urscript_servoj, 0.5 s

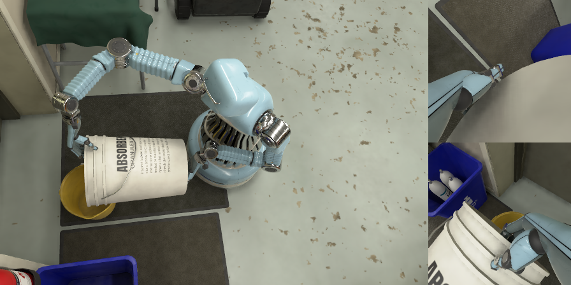R joints 65 93 -36 81 114 -77 46, 606 -355 683, -45 72 -54, 65 -16 -75, 1, tips 17 80 124, 24 100 128, 7 94 129, -11 100 122, -27 113 106. L joints 15 17 -57 112 144 55 21, 423 -85 408, 71 -70 5, -28 -21 94, 0, tips 66 -133 67, 24 -125 113, 5 -129 120, -14 -121 115, -33 -106 97. Torso joints 72. Camera 856 206 2078, -39 -13 -91, -59 79 14
servoj([1.1425, 1.6195, -0.6339, 1.4055, 1.9886, -1.3513, 0.8026]) # right
rq_move(253) # right
set_thumb([0.017, 0.080, 0.124]) # right
set_index([0.024, 0.100, 0.128]) # right
set_middle([0.007, 0.094, 0.129]) # right
set_ring([-0.011, 0.100, 0.122]) # right
set_little([-0.027, 0.113, 0.106]) # right
servoj([0.2643, 0.3001, -0.9966, 1.9465, 2.5100, 0.9669, 0.3690]) # left
rq_move(255) # left
set_thumb([0.066, -0.133, 0.067]) # left
set_index([0.024, -0.125, 0.113]) # left
set_middle([0.005, -0.129, 0.120]) # left
set_ring([-0.014, -0.121, 0.115]) # left
set_little([-0.033, -0.106, 0.097]) # left
set_torso([0.072])

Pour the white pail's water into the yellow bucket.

servoj([1.1240, 1.4949, -0.6264, 1.0892, 2.0927, -1.4221, 0.5743]) # right
rq_move(255) # right
set_thumb([0.017, 0.090, 0.120]) # right
set_index([0.023, 0.090, 0.124]) # right
set_middle([0.006, 0.087, 0.125]) # right
set_ring([-0.011, 0.099, 0.121]) # right
servoj([0.3167, 0.2724, -0.9897, 2.0182, 2.5672, 1.1812, 0.1911]) # left
set_thumb([0.066, -0.133, 0.068]) # left
set_index([0.024, -0.119, 0.113]) # left
set_little([-0.033, -0.103, 0.097]) # left
